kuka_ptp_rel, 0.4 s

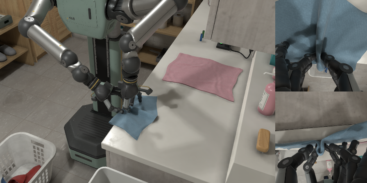R joints 86 -17 -103 63 -24 14 -6, 465 410 921, -10 81 -58, -99 -9 5, 36, tips 0 -27 145, 23 103 129, 0 26 146, -23 103 129. L joints -32 123 17 110 -61 18 -48, 465 441 922, 2 -1 -100, 100 4 2, 0, tips 0 6 145, 23 -78 145, 0 -11 146, -23 -84 143. Torso joints 679. Camera 1322 825 1759, -73 -30 -62, -40 92 3

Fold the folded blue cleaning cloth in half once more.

R: GRIP(8.9)
R: SET_thumb({thumb_x 0.0, thumb_y 16.8, thumb_z -1.7})
R: SET_middle({middle_x 0.0, middle_y -12.0, middle_z -2.9})
